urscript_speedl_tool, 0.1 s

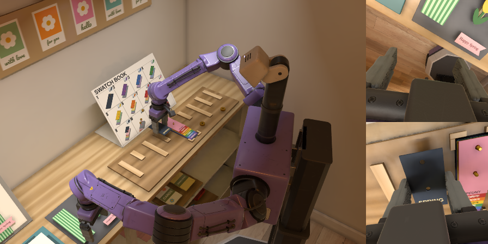R -113 1085 1245, -1 100 0, 59 1 81, 57. L -296 1026 675, 0 100 0, 28 0 96, 94. Camera 1150, 0 65 76, 100 0 0

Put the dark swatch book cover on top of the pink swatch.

speedl(in_tool([-0.008, 0.186, 0.014, 0.00, 0.00, 0.00]), a=5) # right
rq_move(128) # right
speedl(in_tool([0.000, 0.000, 0.000, 0.00, 0.00, 0.00]), a=5) # left
rq_move(0) # left
